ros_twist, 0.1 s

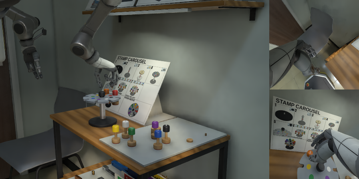R 589 77 967, 14 27 -95, 94 -33 4, 33, tips 15 26 134, 26 75 135, 7 75 135, -11 43 71. L 392 375 1000, 9 -50 -86, -20 -86 47, 49, tips 13 -18 134, 26 -84 136, 7 -84 136, -11 -43 72. Base. Camera -112 -1048 1238, 59 77 -22, 79 -61 -1

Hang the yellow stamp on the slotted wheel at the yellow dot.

right_twist: {linear: {x: -0.097, y: -0.158, z: 0.002}, angular: {x: 0.01, y: -0.07, z: -0.64}}
right_gripper: {position: 0.033}
right_thumb: {thumb_x: 0.000, thumb_y: 0.000, thumb_z: 0.000}
right_index: {index_x: 0.000, index_y: 0.000, index_z: 0.000}
right_middle: {middle_x: 0.000, middle_y: 0.000, middle_z: 0.000}
right_ring: {ring_x: 0.000, ring_y: 0.000, ring_z: 0.000}
left_twist: {linear: {x: 0.000, y: 0.000, z: 0.000}, angular: {x: 0.00, y: 0.00, z: 0.00}}
left_gripper: {position: 0.049}
left_thumb: {thumb_x: 0.000, thumb_y: 0.000, thumb_z: 0.000}
left_index: {index_x: 0.000, index_y: 0.000, index_z: 0.000}
left_middle: {middle_x: 0.000, middle_y: 0.000, middle_z: 0.000}
left_ring: {ring_x: 0.000, ring_y: 0.000, ring_z: 0.000}
cmd_vel: {linear: {x: 0.000, y: 0.000}, angular: {z: 0.00}}
